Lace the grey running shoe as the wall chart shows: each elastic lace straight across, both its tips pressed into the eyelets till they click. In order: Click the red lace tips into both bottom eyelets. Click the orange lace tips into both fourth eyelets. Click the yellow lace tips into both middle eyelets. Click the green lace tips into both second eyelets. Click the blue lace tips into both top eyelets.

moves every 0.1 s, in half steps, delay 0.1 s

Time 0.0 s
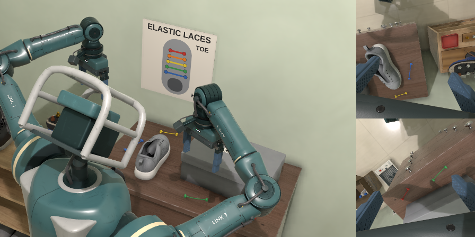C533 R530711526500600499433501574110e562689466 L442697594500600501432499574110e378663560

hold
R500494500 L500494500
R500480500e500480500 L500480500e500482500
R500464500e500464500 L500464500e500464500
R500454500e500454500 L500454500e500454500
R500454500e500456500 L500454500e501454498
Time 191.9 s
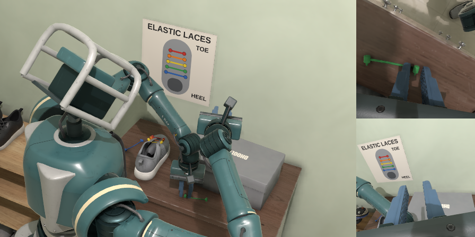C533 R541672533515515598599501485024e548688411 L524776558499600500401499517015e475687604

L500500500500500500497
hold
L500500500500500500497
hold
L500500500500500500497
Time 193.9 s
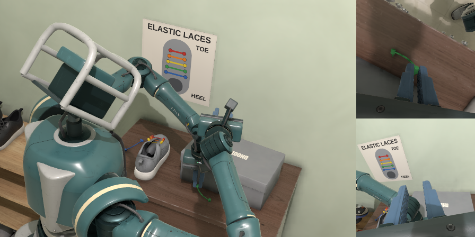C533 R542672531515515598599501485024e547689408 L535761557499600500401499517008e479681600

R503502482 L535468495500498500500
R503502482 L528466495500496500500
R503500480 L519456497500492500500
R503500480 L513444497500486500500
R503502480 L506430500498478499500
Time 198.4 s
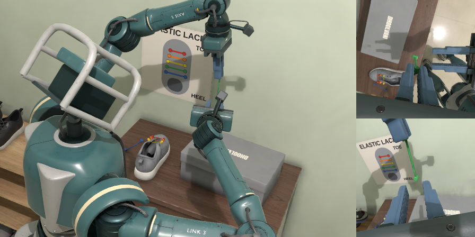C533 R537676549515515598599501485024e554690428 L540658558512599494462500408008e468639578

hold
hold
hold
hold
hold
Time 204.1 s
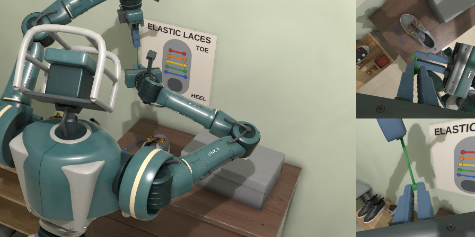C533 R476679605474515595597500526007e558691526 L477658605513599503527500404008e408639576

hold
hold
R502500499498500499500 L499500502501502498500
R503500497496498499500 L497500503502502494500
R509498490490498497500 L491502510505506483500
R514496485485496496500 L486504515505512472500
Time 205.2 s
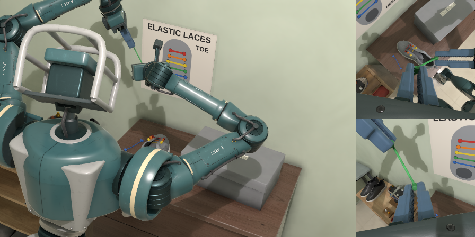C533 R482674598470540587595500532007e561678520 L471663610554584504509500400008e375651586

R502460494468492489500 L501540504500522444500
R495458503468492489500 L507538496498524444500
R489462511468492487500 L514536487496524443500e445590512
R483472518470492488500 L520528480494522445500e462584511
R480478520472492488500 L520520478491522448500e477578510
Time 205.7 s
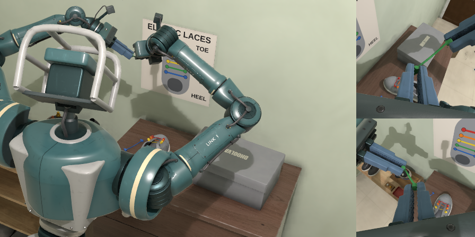C533 R481663599470565569592501539007e550665527 L473673609588547489488500401008e358675590

R482488520478494490500 L520512480491518456500e494570513
R485494517482496491500 L517506484492514467500
R491498510489498495500 L512502487495508478500
R497498503494498498500 L506500493497504489504
R500500500 L503500497499502496500
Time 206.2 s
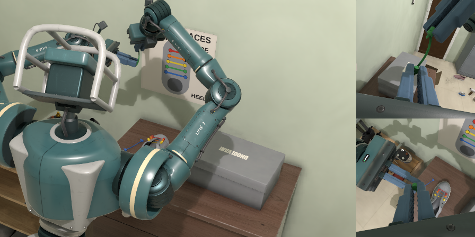C533 R477661603472578556590501544007e540659532 L476675605596517476475500403008e357688592

L502500499501502498512
L500500500
hold
hold
hold
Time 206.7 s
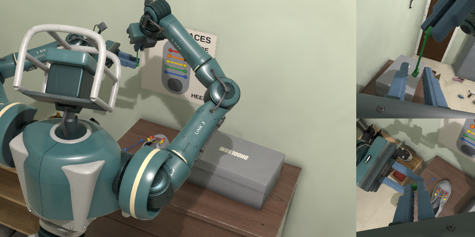C533 R477661603472578555590502544007e540660532 L477675605596516475474501403024e357688592

L496502501
L491504504
L489504503
L486504505
L484506504500502500500
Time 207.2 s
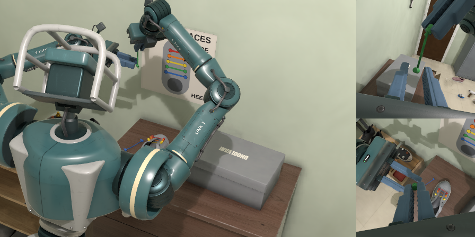C533 R477661603472578555590502544007e540660532 L475675606596515475474501403024e356689591

L482506506500506500500
L484506506499510502500
L488504505499510502500
L493502502500508500500
L495500503500506500500
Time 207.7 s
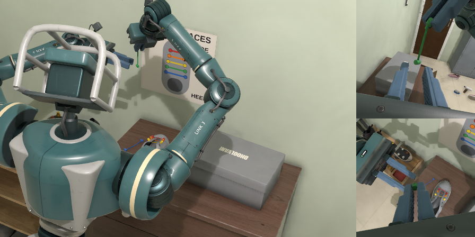C533 R477661603472578555590502544007e540660532 L471677607594516469469500405024e356691592

L498500501500504500500
hold
hold
hold
hold
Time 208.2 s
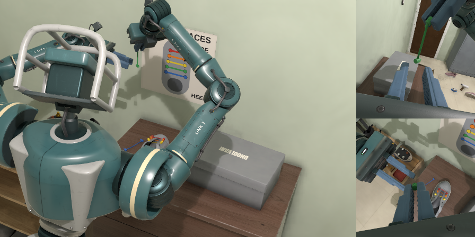C533 R477661603472578555590502544007e540660532 L470677607593516467466500406024e356691592

hold
hold
hold
hold
hold
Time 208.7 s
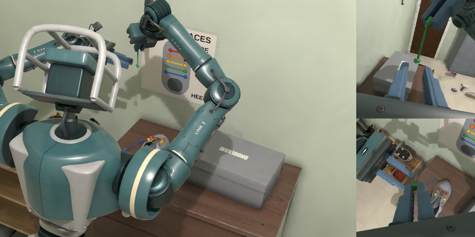C533 R477661603472578555590502544007e540660532 L470677607593516467466500406024e356691592

hold
hold
hold
hold
hold
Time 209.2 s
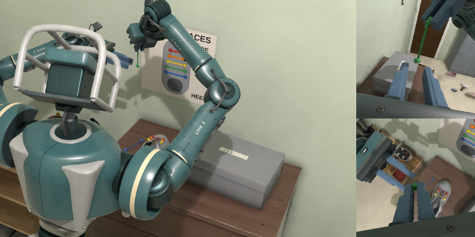C533 R477661603472578555590502544007e540660532 L470677607593516467466500406024e356691592

L500500500500504500503
L502500501500508500500
L503500503500518500497
L505500503500530500500
R499500502 L509502506500542500500
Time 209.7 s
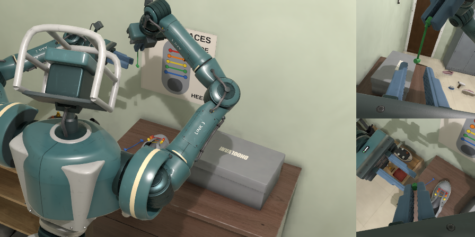C533 R477661603472578555590502544007e540660532 L471677608589516458458500409023e362692595

L511502507500552500500
L511502507500556500500
L512502503500556500500
L511500497500548500503
L513500491500538500497
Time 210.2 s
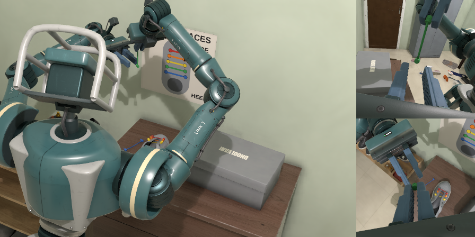C533 R477661603472578555590502544007e540659532 L473677609561516422421500438025e391691602

L512502485500524500497
L513504483500514500500
L508504484500506500497
L507502487e494498498
L504502493e492492500
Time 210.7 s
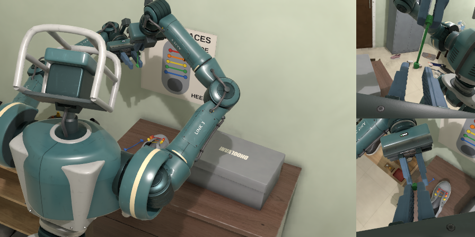C533 R477661603472578555590502544007e540660532 L476678606547515413412500452018e399690601

L503500497500500500497e498496499
hold
L500500500500500500497
L500500500
L500500500500500500497
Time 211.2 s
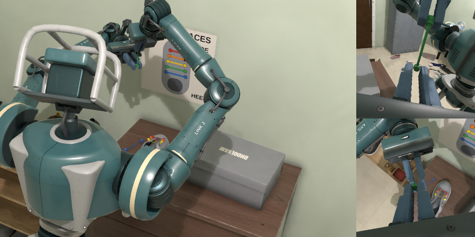C533 R477661603472578555590502544007e540660532 L477678605547516413412500452012e399689601

hold
L500502500500500500497
hold
L500500500
hold
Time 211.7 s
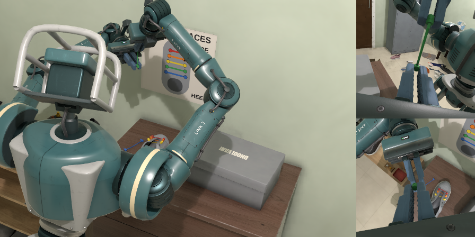C533 R477661603472578555590502544007e540660532 L477678605547516413412500452007e399689601

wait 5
R502504499 L502502501501498502500
R504510499498498501500 L502508501501496504500
R508526500495496505500 L502520501501492511500
R512544501492494508500 L503536503504488518500
R518564501489490511500 L505550503503482526500
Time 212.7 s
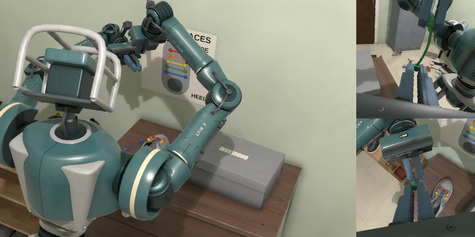C533 R479666603468579552589506546007e543664532 L477682605551521416415495447007e396690601

R523576500486486515500 L507562504504478532500
R527584501483486516500 L505568505503476534500
R527586501481486516500 L505568505501476535500
R527586501480486513500 L505570505499474535500
R527586501480486513500 L507570506498474537500
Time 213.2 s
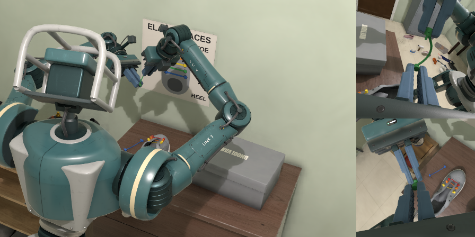C533 R485688603452580534580525554007e551680532 L479699606558539428434472431007e387691601

R527588501480486513500 L507570506497474536500e482492497
R527588499480486513500 L507568506495474536500
R527586499478486511500 L505568505491476535500
R527584501478486511500 L505570505489476534500
R527586501479486509500 L507570506489474534500
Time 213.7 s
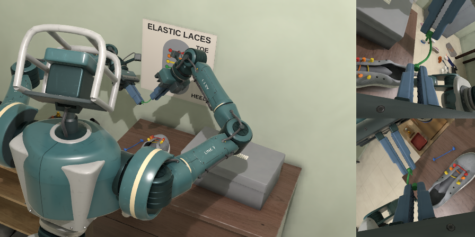C533 R493710603439579512569544557007e552695532 L481718608558553439464450422007e385691601

R527588501479486509500 L509568505487474532500
R525588500477486508500 L508568502485476531500
R524588502478486506500 L506570502484476531500
R522584502478486506500 L507568504482474530500
R525580500480486505500 L507566504480476528500
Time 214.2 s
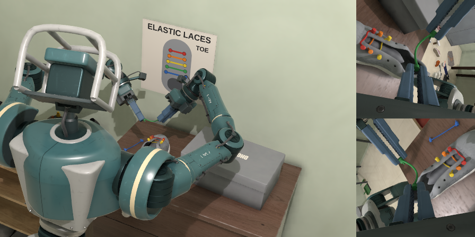C533 R499733603433574488558561555007e546705537 L483736609555562444499433426007e388693601

R521568499482488504500 L505556503484480523500
R516552500487492503500 L503542503487484517500e516504502
R508534500491496502500 L502526501491490510500
R506520500496498499500 L502512501497494505500
L500506500
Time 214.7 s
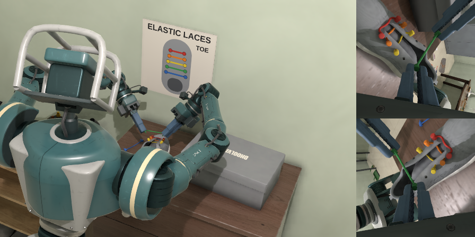C533 R503745603433570476552568552007e539708542 L484746609554563444518426435007e391696602

hold
R500498500500500500500
R500500500
hold
R500502500 L499502502
R500504500498500499500 L499504502
R499510502494504498500 L499510502
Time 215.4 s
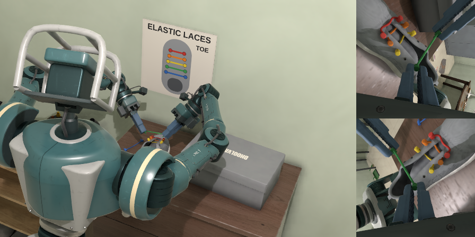C533 R503746603433570476552568552007e538708542 L484747609554563444518427434007e392696602

R499516502493506496500 L499516502499500502500
R499522502491506495500 L499520502
R499524502491506495500 L500522500
R496520499493506496500 L502522499
R494516498496504499500 L503518497
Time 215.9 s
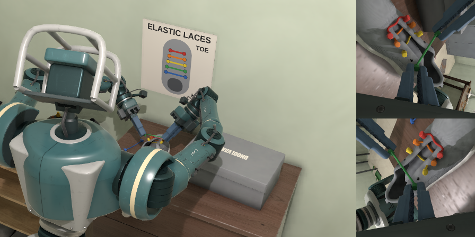C533 R503751604434570474557570544007e535710543 L484751610553563444518427435007e393698602

R494512498498502499500 L503512495
R494508498 L503506497
R496504499 L503504497
hold
hold
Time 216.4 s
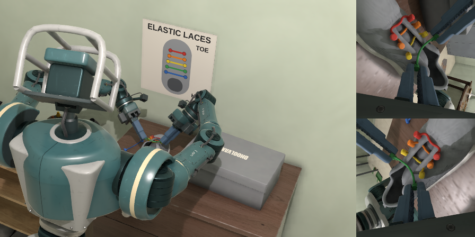C533 R502753603434570474558570542007e535711543 L485754609553563444518427435007e393699602

R498500499
hold
hold
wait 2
R500502500 L500502500
R499504498 L502504499
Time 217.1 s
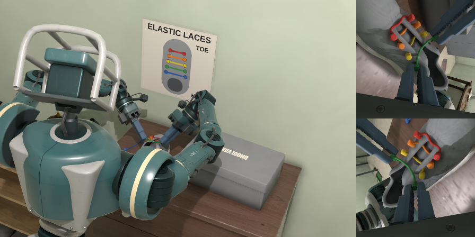C533 R501753603434570474558570542007e536711543 L485754609553563444518427435007e393699602

R497506497500502500500 L505504497
R497504497 L505504495
R497506497 L505506495
R496506499 L506506493
R496504499 L506508493
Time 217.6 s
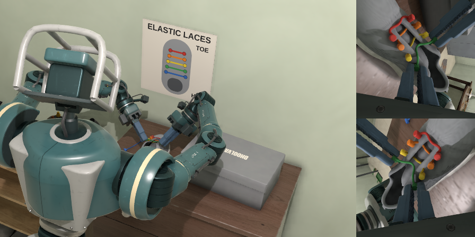C533 R501754603434570475558570542007e537712542 L485755608553563444519427435007e394700602

L508508494
L508510492
hold
L505506495
hold
